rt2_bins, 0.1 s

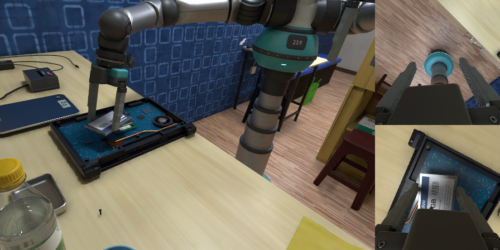R 427 -558 82, 25 -11 -96, -41 -91 0, 69. L 434 -22 303, 0 0 -100, 0 -100 0, 80. Camera 923 -352 398, -85 1 -52, -5 99 10

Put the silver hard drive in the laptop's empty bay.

0 121 112 127 127 128 108 67 128 128 128 128 128 128 0
